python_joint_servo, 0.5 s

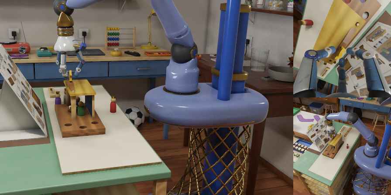R joints -30 32 -41 90 22 69 -19, 538 9 186, -5 0 -100, 100 7 -5, 31, tips 0 -27 146, 18 12 146, -19 11 146. Torso joints 507. Base. Camera 696 1396 521, -31 -90 -29, -95 31 4
arm.servo_j([-0.520, 0.566, -0.714, 1.566, 0.377, 1.207, -0.339])
arm.gripper.move(0.031)
arm.move_thumb(0.000, -0.027, 0.146)
arm.move_index(0.018, 0.012, 0.146)
arm.move_middle(-0.019, 0.011, 0.146)
torso.move(0.507)
base.move(0.000, 0.000, 0.000)

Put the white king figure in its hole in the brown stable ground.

arm.servo_j([-0.533, 0.545, -0.745, 1.520, 0.365, 1.276, -0.342])
arm.gripper.move(0.041)
arm.move_thumb(0.000, -0.029, 0.147)
arm.move_index(0.025, 0.014, 0.146)
arm.move_middle(-0.024, 0.014, 0.146)
